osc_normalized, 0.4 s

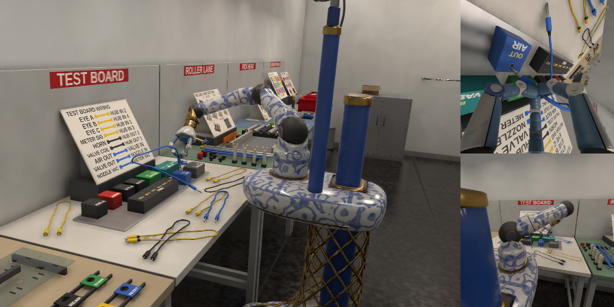R 565 -48 133, 0 71 -71, 1 71 71, 1, tips 0 -8 130, 8 2 135, -10 1 135. Base. Camera -202 1513 597, 31 -92 -25, -94 -33 5

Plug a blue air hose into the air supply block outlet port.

[-0.038, 0.088, 0.017, -0.109, 0.104, -0.153, 1.00, 0.000, 0.000, 0.000, 0.000, 0.000, 0.000, 0.000, 0.000, 0.000, 0.000, 0.000, 0.000]
